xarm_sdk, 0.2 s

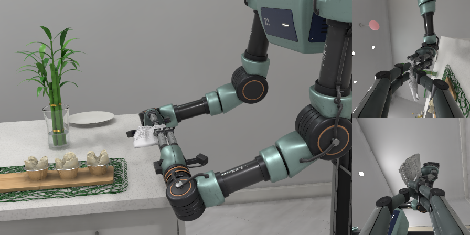R 406 -112 1074, 0 98 17, -26 17 -95, 0, tips 0 0 143, 12 2 146, -12 4 148. L 400 -55 1066, 12 -95 30, 0 -30 -95, 0, tips 0 8 147, 12 -7 148, -12 -7 148. Camera 485 1097 1415, -10 -96 -25, -99 12 -4
right.set_servo_cartesian([405.9, -111.6, 1074.3, -79.6, 14.8, 2.7])
right.set_gripper_position(0)
right.move_thumb(0.0, -0.3, 143.5)
right.move_index(11.5, 1.7, 146.3)
right.move_middle(-11.5, 3.8, 147.5)
left.set_servo_cartesian([399.9, -55.4, 1065.8, -72.5, -1.8, -173.4])
left.set_gripper_position(0)
left.move_thumb(0.0, 7.6, 146.7)
left.move_index(11.5, -6.9, 148.0)
left.move_middle(-11.5, -7.4, 148.4)

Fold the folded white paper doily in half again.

right.set_servo_cartesian([405.4, -109.7, 1073.9, -79.6, 14.9, 2.7])
right.move_thumb(0.0, 16.8, 133.3)
right.move_index(11.5, -12.9, 138.7)
right.move_middle(-11.5, -13.6, 138.3)
left.set_servo_cartesian([399.8, -55.6, 1065.8, -72.6, -1.8, -173.4])
left.move_thumb(0.0, -0.2, 143.6)
left.move_index(11.5, -0.2, 145.3)
left.move_middle(-11.5, 0.4, 145.4)
